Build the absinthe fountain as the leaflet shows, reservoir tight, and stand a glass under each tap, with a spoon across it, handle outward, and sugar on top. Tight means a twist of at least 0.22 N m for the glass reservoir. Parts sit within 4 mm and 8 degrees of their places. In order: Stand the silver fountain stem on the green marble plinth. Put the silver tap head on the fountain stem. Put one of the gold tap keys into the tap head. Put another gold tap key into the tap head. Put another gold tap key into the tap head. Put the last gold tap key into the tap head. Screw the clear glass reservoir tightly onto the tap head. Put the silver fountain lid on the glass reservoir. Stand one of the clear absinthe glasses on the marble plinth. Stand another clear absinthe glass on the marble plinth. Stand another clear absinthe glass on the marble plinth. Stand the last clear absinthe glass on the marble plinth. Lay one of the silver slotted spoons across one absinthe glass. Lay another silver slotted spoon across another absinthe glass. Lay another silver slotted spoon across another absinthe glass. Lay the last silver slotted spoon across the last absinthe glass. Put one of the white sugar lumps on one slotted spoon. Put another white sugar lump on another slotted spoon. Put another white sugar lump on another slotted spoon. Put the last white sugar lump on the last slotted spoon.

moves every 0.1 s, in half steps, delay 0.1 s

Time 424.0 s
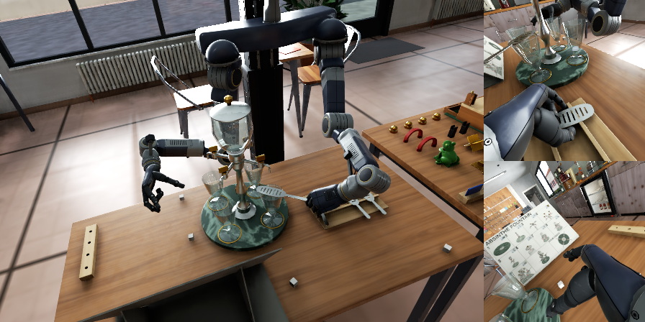C537 R423662420579537451448499415096t515489624i524604625m506604625r490540566l478539559e465669488 L545686427494589545599500513025t514481624i515425626m506457574r490460566l479461560e570642479

Lt501494500i500506500
Lt500493500i500506500
Lt500496500i500502500
Lt500493498i501506498r500500499l500500499
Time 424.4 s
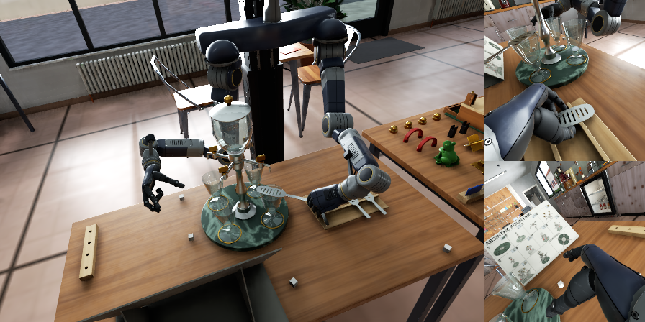C537 R423662420579537451448499415096t515489624i524604625m506604625r490540566l478539559e465669488 L546686427494589545599500513020t515479625i515431626m506457574r490460566l479461560e570642479

Lt501487497i502511497m500500497r500500497l500500498
Lt501483496i502515496l500500497
Lm500500497r500500497l501500497
Lm500500497r500500497
Lm500500497r500500497l501499497
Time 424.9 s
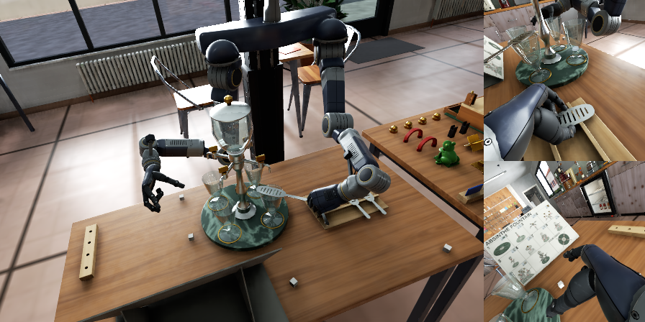C537 R423662420579537451448499415096t515489624i524604625m506604625r490540566l478539559e465669488 L546686427494589545599500513019t516478625i515433625m506457571r490460563l479461557e570643479

L499498504i502514496m500500497r500500497
L501494504
L501490504t500486497i501512497m500500497r500499497l500500498
L501488504t500491498i501508498m500500497l500500498
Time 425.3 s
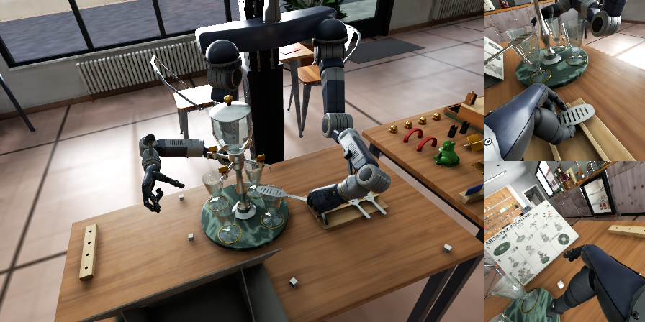C537 R423662420579537451448499415096t515489624i524604625m506604625r490540566l478539559e465669488 L546686427494589545599500513019t515478625i515433625m506457567r490460560l480460554e570643479

L500490502t500492499i501506499
L500490502m500499499r499499499l500499499
Lr499498500
Li501508498l500499500
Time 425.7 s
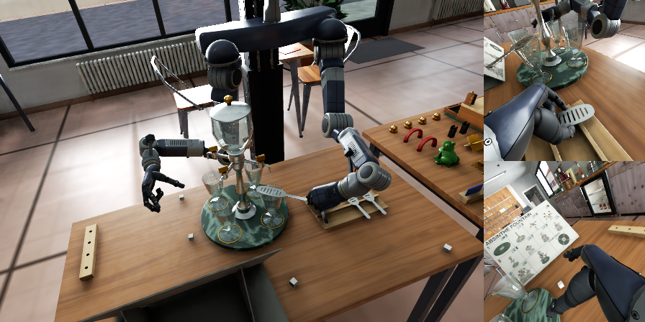C537 R423662420579537451448499415096t515489624i524604625m506604625r490540566l478539559e465669488 L545684427494589545599500513019t515478625i515432626m507456565r490459558l479460552e570643479

hold
hold
L502494502500498500500
L502490502500496500500
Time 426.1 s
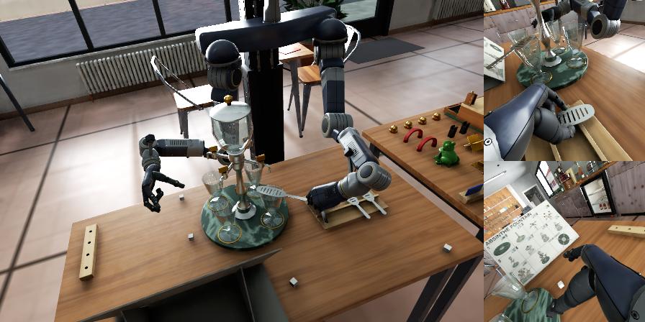C537 R423662420579537451448499415096t515489624i524604625m506604625r490540566l478539559e465669488 L545684427494589545599500513020t514478625i515432625m507456565r490457558l479459552e570643479

L503482505500492500500
L506476507500490500500
L505474505498488500500
L505476505500488500500
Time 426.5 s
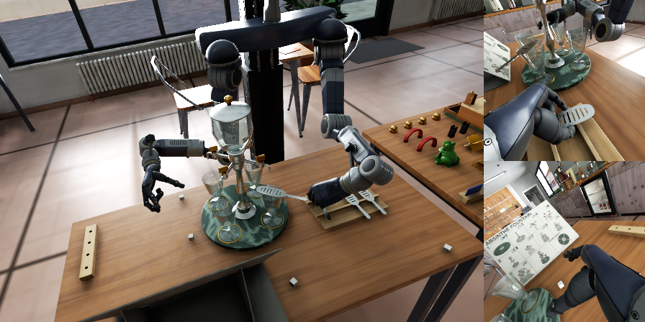C537 R423662420579537451448499415096t515489624i524604625m506604625r490540566l478539559e465669488 L546680427491589545598500519020t514478625i515432625m507456565r490457558l479459552e570645481

L503482505500492500500
L503488503500496500500
L502494502
hold
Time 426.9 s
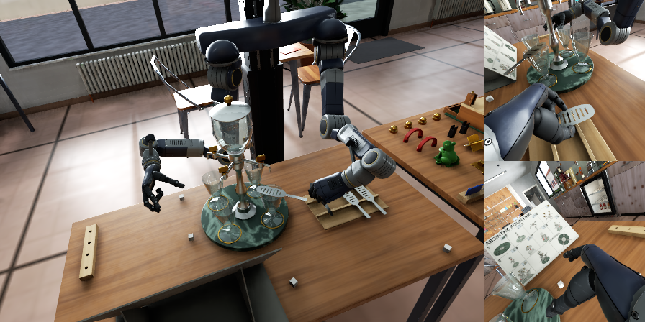C537 R423662420579537451448499415096t515489624i524604625m506604625r490540566l478539559e465669488 L546677428488589544597500525020t514478625i515432625m507456565r490457558l479459552e569646482

hold
hold
Lt502492498m500500501l500500501 B496500500
B484500500
B468500500
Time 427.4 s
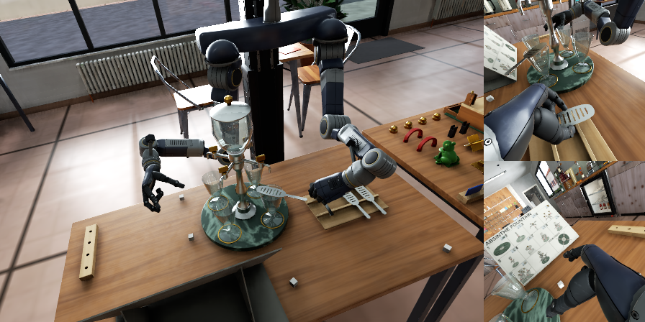C537 R423662420579538451448500415096t515489624i524604625m506604625r490540566l478539559e465669488 L547677428488589544597500525020t515478625i515432625m507456565r490457558l479459552e569646483

B455500500
B448500500
B448500500
L502500500500498500500 B455500500
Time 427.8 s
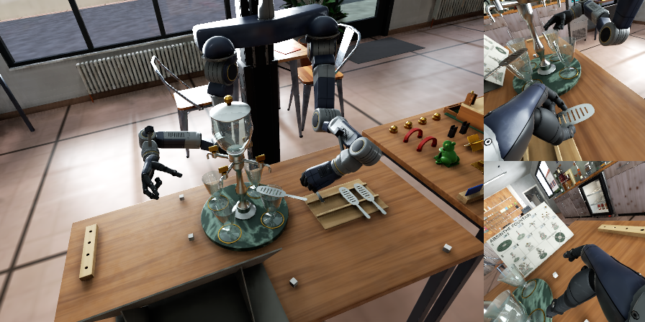C537 R417661438579537451448499415096t515489624i524604625m506604625r490540566l478539559e460669505 L541676445489589544597500525020t516478624i515432625m507456565r490457558l478459553e564647500

B468500501
B484500501
hold
hold
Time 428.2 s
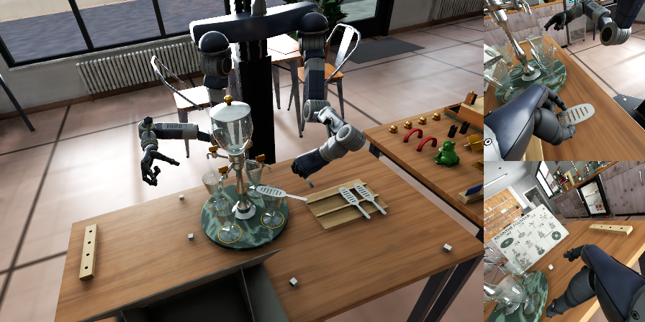C537 R413661452579537451448499415096t515489624i524604625m506604625r490540566l478539559e455669519 L536676460488589544597500526020t516478624i515432625m507456565r490457558l478459553e559646514

hold
L501498504
hold
hold
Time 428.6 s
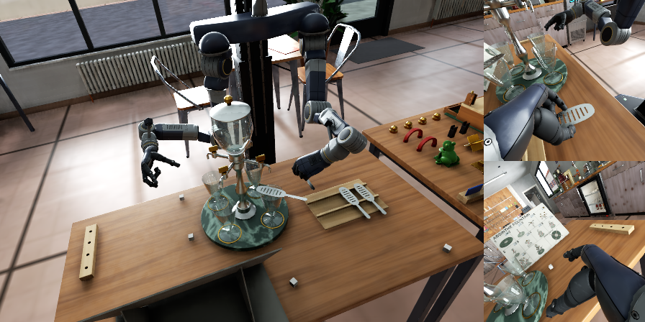C537 R413662450579538451448500415096t515489624i524604625m506604625r490540566l478539559e455669519 L537677458488589544597500526020t516478624i515432625m507456565r490457558l478459553e559646513

hold
hold
Lt499492499r500501500
hold
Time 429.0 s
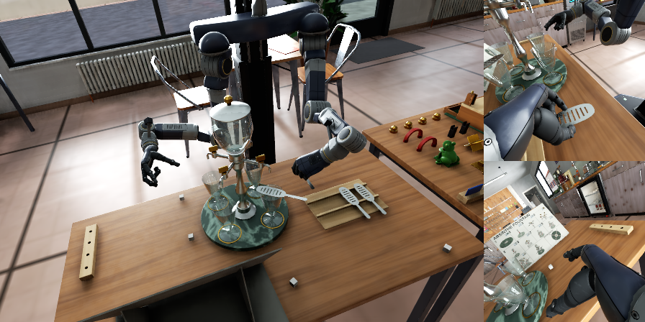C537 R413662451579537451448499415096t515489624i524604625m506604625r490540566l478539559e455669519 L537677459488589544597500526020t516478624i515432625m507456565r490457558l478459553e559646513

L501496504500496500500
L501496504500492500500
L499492506500486500500
L500488508500478500500
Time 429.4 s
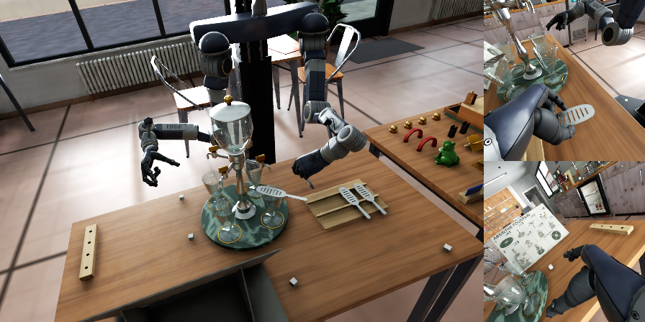C537 R413662451579537451448499415096t515489624i524604625m506604625r490540566l478539559e455669519 L537676459487589544596500527020t514478624i515432625m507456565r490458558l478459553e559647514

L498486509500472500500
L498486509500468500500t502492499
L498484511500466500500
L498484511500468500500
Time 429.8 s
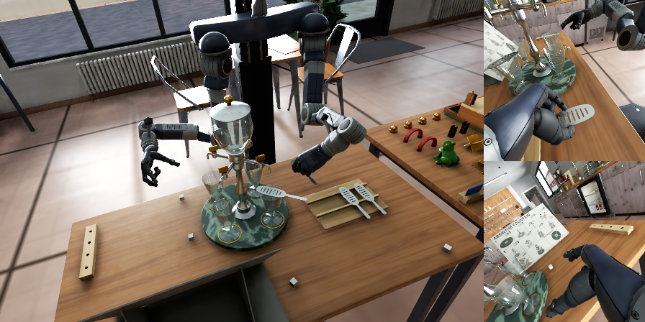C537 R413662451579537451448499415096t515489624i524604625m506604625r490540566l478539559e455669519 L536674460479589540588500547020t514478625i515432625m507456565r490458558l478459553e557652520

L498484511500468500500
L500484510500468500500
L498484511500468502500
L498484509500468502500
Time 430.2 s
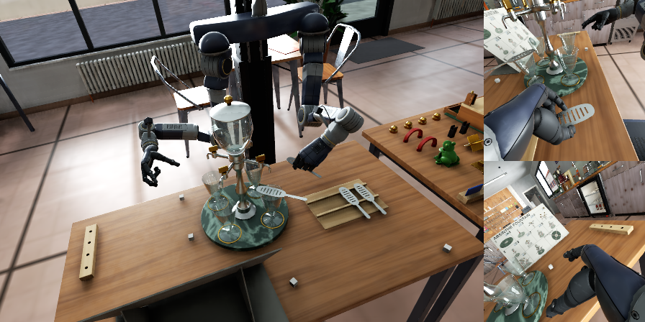C537 R413662451579537451448499415096t515489624i524604625m506604625r490540566l478539559e455669519 L535670462470589534574500567020t515478625i515432625m507456565r490458558l478459553e555658527

L498486511500468500500
L498486511500468500500
L498484511500468500500
L498482511500470500500
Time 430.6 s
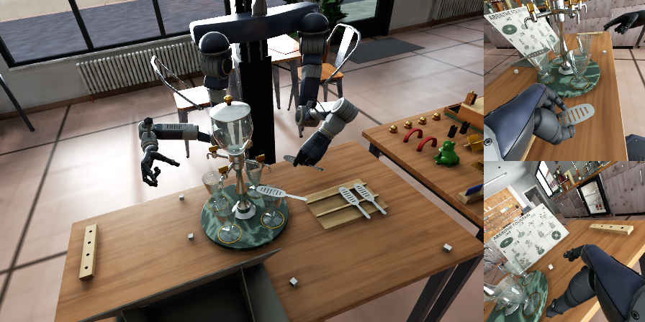C537 R413662451579537451448499415096t515489624i524604625m506604625r490540566l478539559e455669519 L534667463462589525555500583020t515478625i515432625m507456565r490458558l478459553e553662534

L498484509500470500500
L496484509500468500500
L494484509500468500500
L490484508500468500500
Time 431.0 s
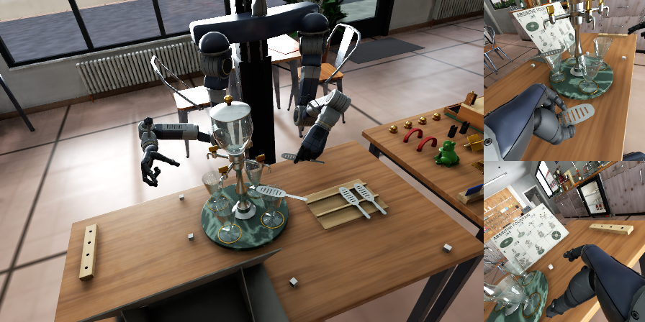C537 R413662451579537451448499415096t515489624i524604625m506604625r490540566l478539559e455669519 L533664464457589515534500594020t515478625i515432625m507456565r490458558l478459553e552665540

L483482508500468500500t500492499
L479482509500468500500
L479482507500468500500
L479482507500468500500t501491498m500500499
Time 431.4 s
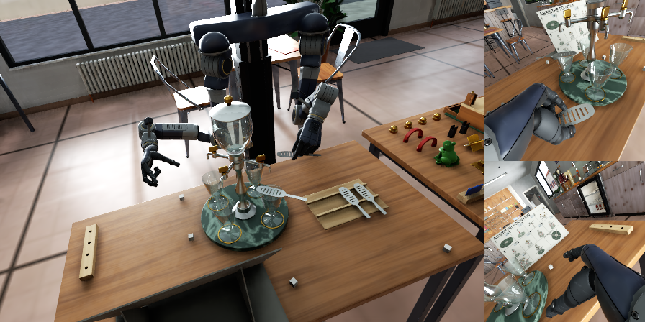C537 R413662451579537451448499415096t515489624i524604625m506604625r490540566l478539559e455669519 L529660465455589505510500599020t515478625i515432625m507456565r490458558l478459553e550667546

L477480507500468498500i501508498r500499499l500500499
L477480507500468498500
L477480507500468500500t501490498i501510498m500500499r500499498e479498509
L477480507500468500500t501488498i501511497l500499499
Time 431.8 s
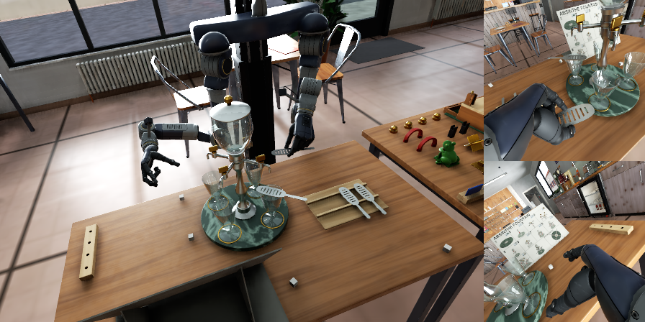C537 R413662451579537451448499415096t515489624i524604625m506604625r490540566l478539559e455669519 L524656466456589493486500599019t515478624i515432625m507456565r490457558l478459552e548667548

L477482507500468500500t500491498i500509498m500499498
L477482507500468500500t500492499i501508499m500499500
L475480505500468500500t500491498i501509498l501500500
L477480505500468500500t501489498i502511497
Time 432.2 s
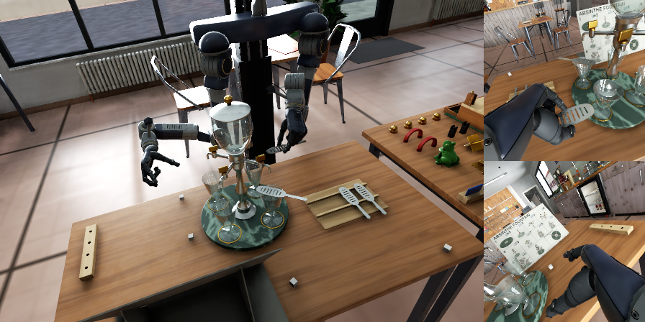C537 R413662451579537451448499415096t515489624i524604625m506604625r490540566l478539559e455669519 L519652466458589483462500592020t515478624i515432625m507455563r490457557l478458551e544666549

L477482505500468500500t500491498i501510497m500500499
L476486501500470500500i501509498
L474488495498472500500t500492499i501507499m500501500
L471490490498474498500m500501501r500500501
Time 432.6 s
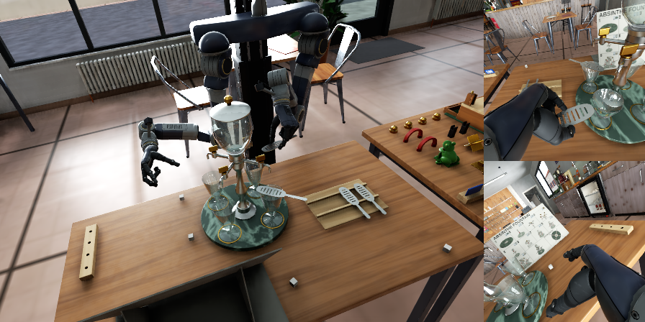C537 R413662451579537451448499415096t515489624i524604625m506604625r490540566l478539559e455669519 L514649466463589473441500581020t515478624i515433625m507455563r490457557l478458551e538664547

L470496486500476498500m500501502l500501501
L472500482500476498500t501493499
L471502480500476500500
L471502480498478500500
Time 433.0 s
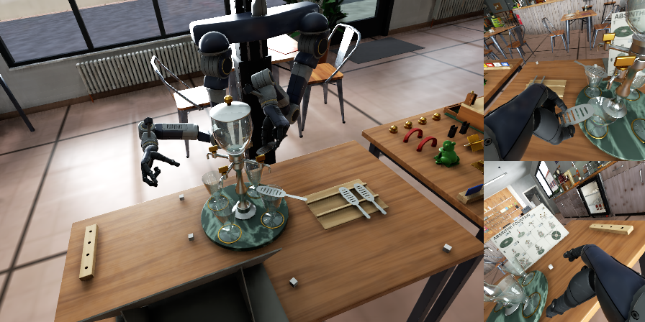C537 R413662451579537451448499415096t515489624i524604625m506604625r490540566l478539559e455669519 L508648462470589466427501568019t515478625i515432626m507456565r490457557l478459552e532660544

L471502478498478498500
L471502478498478498500
L471502478500478500500
L473504479500480500500
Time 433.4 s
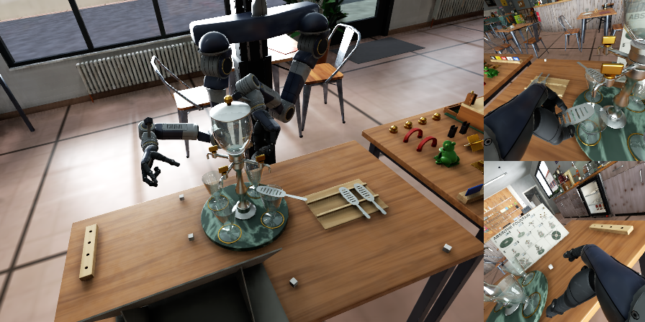C537 R413662451579537451448499415096t515489624i524604625m506604625r490540566l478539559e455669519 L501649457477589461416503554019t515478625i515432626m507456565r490457558l478459552e525655540

L481502486498484500500
L486500493498490500500i501508498
L493500497r500501500
L498498500500498500500
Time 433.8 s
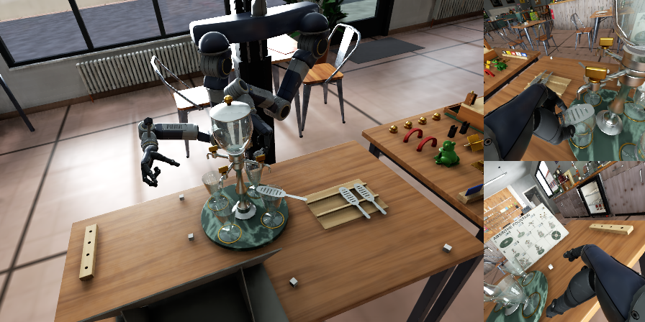C537 R413662451579537451448499415096t515489624i524604625m506604625r490540566l478539559e456669519 L497649453483589458410503543019t515478625i515432626m507456565r490457558l478459552e521650537

hold
hold
L500502502
L500506500
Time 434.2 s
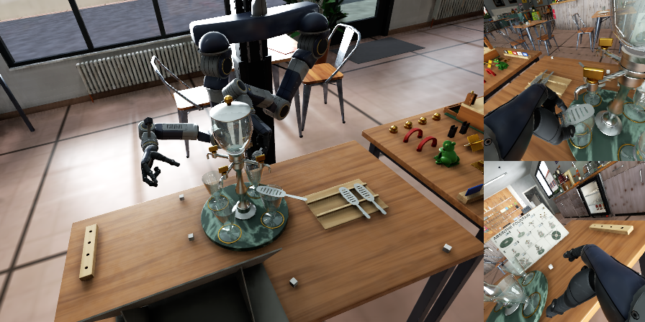C537 R413662451579537451448499415096t515489624i524604625m506604625r490540566l478539559e456669519 L496649453483589458410503543019t515478625i515432625m507456565r490458558l478459552e520650537

L501512496500500502500
L501514494
L498514492500500502500
L498514492500500502500
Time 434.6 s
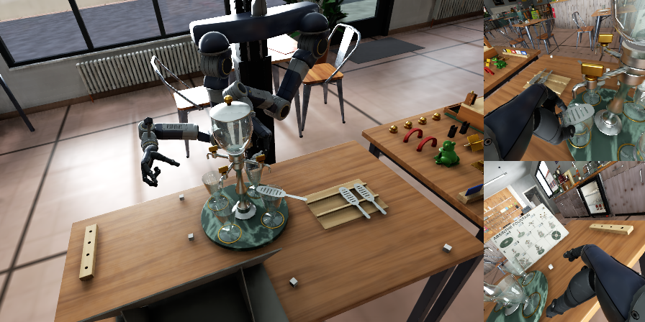C537 R413662451579537451448499415096t515489624i524604625m506604625r490540566l478539559e456669519 L496651452482589458410502543019t515478625i515432625m507456565r490458558l478459552e521650537

L499510496500500502500
L500506500
L500504500t499491498i501508498
Lt499489498i501510498m500499499r500499499
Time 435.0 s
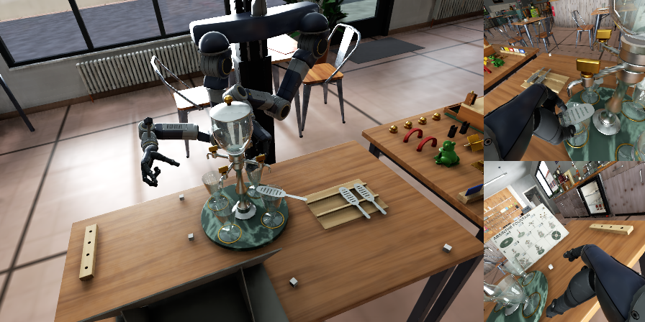C537 R413662451579537451448499415096t515489624i524604625m506604625r490540566l478539559e455669519 L496654450481589458410501543019t516478625i515433625m507456565r490458558l478459552e521650537

Lt499487497i501511497l500499499
Lt500486497i502512497m500499498
Lt501485497i502514497r500499499
Lt501490498i502510498
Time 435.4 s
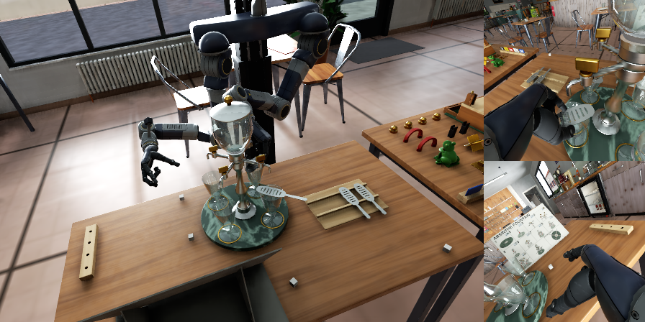C537 R413662451579537451448499415096t515489624i524604625m506604625r490540566l478539559e456669519 L495654450481589458410501543019t515478624i515433625m507455564r490457557l478458552e521650537

Lt500494499i500506499r500500499
Lt500498500i500502500r500501500
Lt500501500i500499500
Lt500502500i500498500
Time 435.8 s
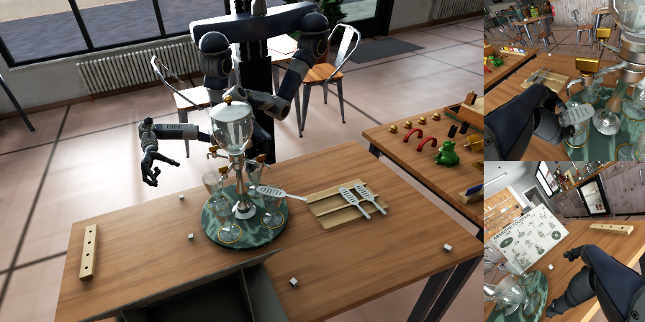C537 R413662451579537451448499415096t515489624i524604625m506604625r490540566l478539559e456669519 L495654450481589459410501543020t515478624i515433626m507455563r490457556l478458551e521650537

Lt500504500i500496500
hold
Li500497500
Lt500504500i500497500
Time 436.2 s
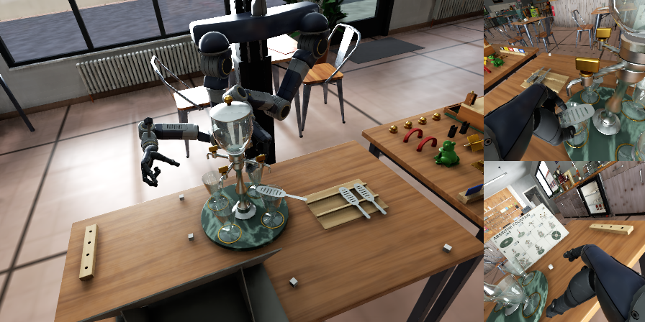C537 R413662451579537451448499415096t515489624i524604625m506604625r490540566l478539559e456669519 L496654450481589459410501543022t515480624i515430626m507455563r490458556l478458551e521650537

Lt499504500
Lt499505500i500496500
hold
Lt499506500
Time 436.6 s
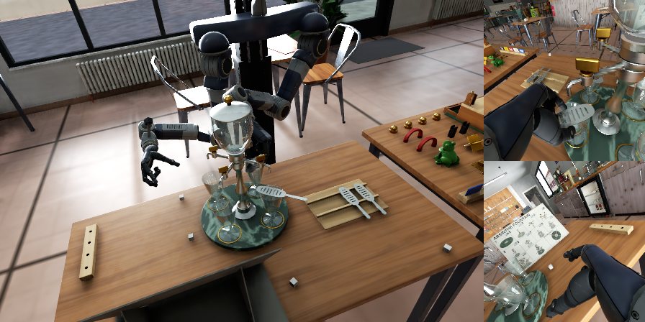C537 R413662451579537451448499415096t515489624i524604625m506604625r490540566l478539559e456669519 L495654450481589458410501543023t515480624i516430625m507455563r490458556l478458551e521650537

Li499495500
Lt499506500
Lt499507500i499494500
hold
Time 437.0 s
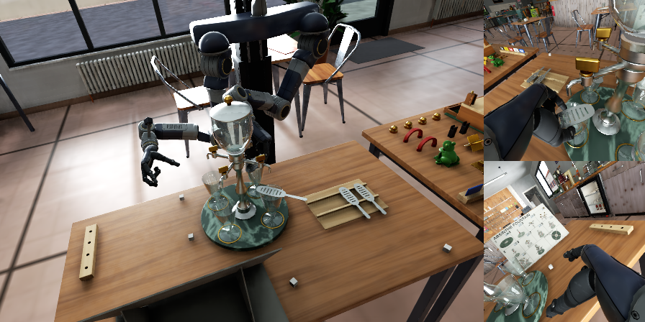C537 R413662451579537451448499415096t515489624i524604625m506604625r490540566l478539559e455669519 L495654450481589458410501543023t515480624i516431625m507455563r490458556l478458551e521650537

Li499493501
Lt499508501
Li499492501
L500498502t499509501i499492501
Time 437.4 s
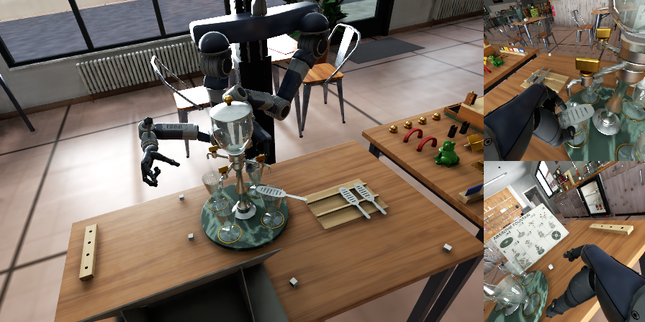C537 R413662451579537451448499415096t515489624i524604625m506604625r490540566l478539559e455669519 L495654450481589458410501543023t515480624i515430624m507455563r490458556l478458551e521650537

L500496502
L502494502t499510501
L502492502i500491502
L500490502t499510501
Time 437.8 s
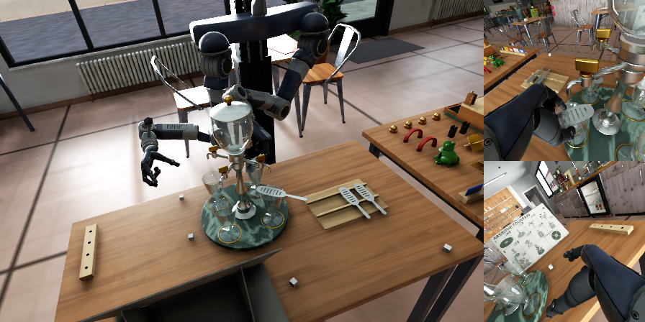C537 R413662451579537451448499415096t515489624i524604625m506604625r490540566l478539559e455669519 L495654450481589459410501543023t515480624i515430625m507455563r490458556l478458551e521650537

L501492504t499509500
L501494504
L504490507t499507500i500497500
L504484509t500498500i500501499m500501503r500501502l500501501
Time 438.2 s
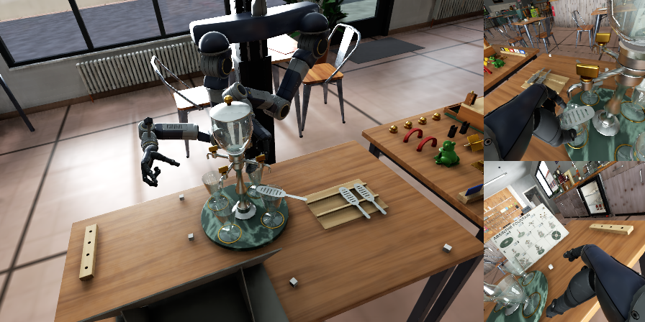C537 R413662451579537451448499415096t515489624i524604625m506604625r490540566l478539559e456669519 L496652450481589459410501543034t514488625i515423627m507455563r490458556l478458551e520649536

L506484511t501492500i500504499m500501506l501502505
L506486511t501491499i500504499r500501506l501501503
L506492507t501493500m500500506r500501504l501502504
L503496503m500500505l501502503
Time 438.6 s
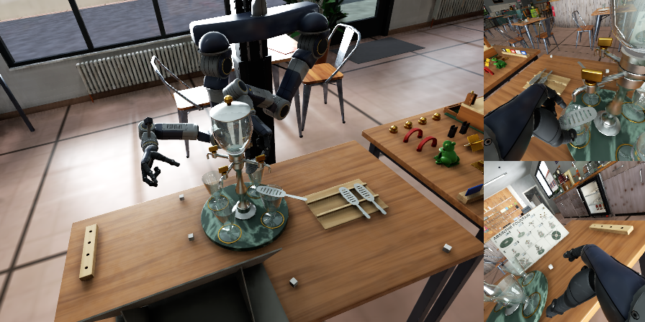C537 R413662451579537451448499415096t515489624i524604625m506604625r490540566l478539559e455669519 L496649452481589458410501543028t515484625i515425626m507456568r490459559l478460555e520649536

Lt500498500m500501505r500500502
Lr500500502l500500502
Lr500500502
Lr500500502
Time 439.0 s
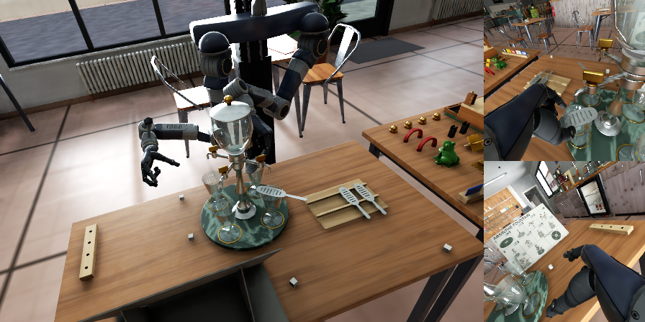C537 R413662451579537451448499415096t515489624i524604625m506604625r490540566l478539559e455669519 L497649452481589459410501543024t515480624i515426625m507457574r490459563l479462558e520649536

L501498504t500496500i500504500r500500502l500499502
L504500509t500495500
L507500515i500504500
L512500526t500496500i500504500
L516502535t500499500i500502500
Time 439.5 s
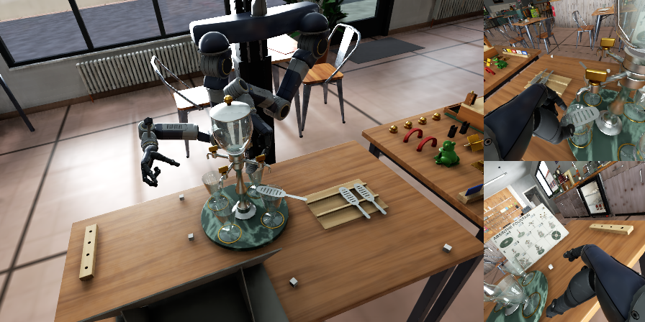C537 R413662451579537451448499415096t515489624i524604625m506604625r490540566l478539559e455669519 L497649453481589458410501543017t515476624i515430625m507457574r490459566l478461560e521650537

L517504539t500494499i500506499m500500499r500500499l501500499
L518508537t500498500i500502500m499500500r500501500
L515510532t500493499i500506499m500500499r500500499
L511512524t500499500i500501500m500500501r500500501
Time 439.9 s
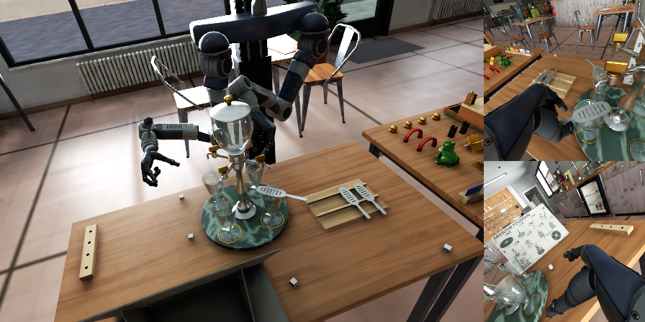C537 R413662451579537451448499415096t515489624i524604625m506604625r490540566l478539559e455669519 L501650461481589458410501543011t515471624i516434625m506457573r490460565l479461559e524655541

L507516513t500502500i500499500l500500501
L504518507
L501514504
L501508504
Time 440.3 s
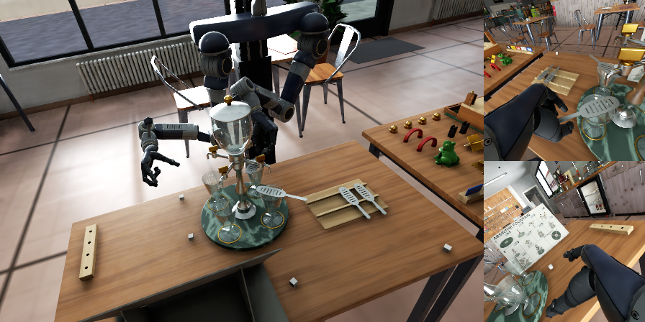C537 R413662451579537451448499415096t515489624i524604625m506604625r490540566l478539559e455669519 L502654464481589458410501543011t515472624i516434625m507457574r490460566l479461560e526657544

L501504504i499500500
hold
hold
L502498502
